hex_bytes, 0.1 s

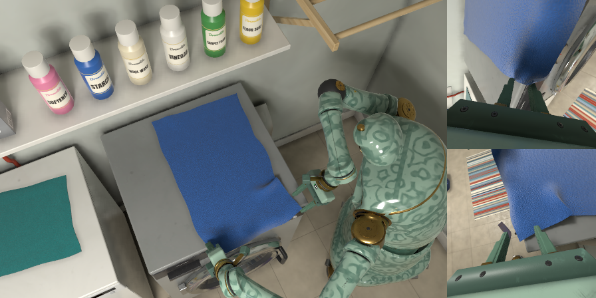R 230 1393 492, -51 84 -19, -37 -1 93, 52. L -71 1434 339, -35 70 62, 38 71 -60, 30. Camera 2305, -2 90 45, 100 2 0

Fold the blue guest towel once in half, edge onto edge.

8018018008117F47FA8778048057FA8027FD818BA6
